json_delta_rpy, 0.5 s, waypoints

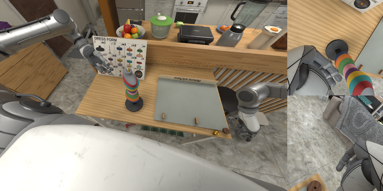R 395 -431 99, -1 0 -100, -79 -62 0, 30, tips 14 19 122, 17 83 124, 7 47 80, -11 43 71. L 431 313 300, -35 -93 -10, -7 -8 99, 27, tips 14 -24 135, 25 -68 137, 7 -66 137, -11 -43 72. Base. Camera 120 21 655, 49 16 -86, 31 -95 0

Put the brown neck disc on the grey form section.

{"right": {"position": {"x": 1.1, "y": -16.5, "z": -12.0}, "rotation": {"roll": -0.6, "pitch": -0.4, "yaw": 2.5}, "thumb": {"thumb_x": -0.1, "thumb_y": 0.2, "thumb_z": 0.4}, "index": {"index_x": -0.2, "index_y": 0.5, "index_z": 0.0}, "middle": {"middle_x": 0.0, "middle_y": 0.0, "middle_z": 0.1}, "ring": {"ring_x": 0.2, "ring_y": 0.1, "ring_z": 0.1}}, "left": {"position": {"x": 0.2, "y": 0.8, "z": -0.3}, "rotation": {"roll": -0.1, "pitch": 0.0, "yaw": 0.0}, "thumb": {"thumb_x": -0.3, "thumb_y": -0.2, "thumb_z": 0.0}, "index": {"index_x": 0.0, "index_y": 0.5, "index_z": 0.0}, "middle": {"middle_x": 0.0, "middle_y": 0.1, "middle_z": -0.1}, "ring": {"ring_x": -0.1, "ring_y": -0.2, "ring_z": 0.0}}, "base": {"forward": 0.3, "left": -0.2, "turn_left": -0.1}}
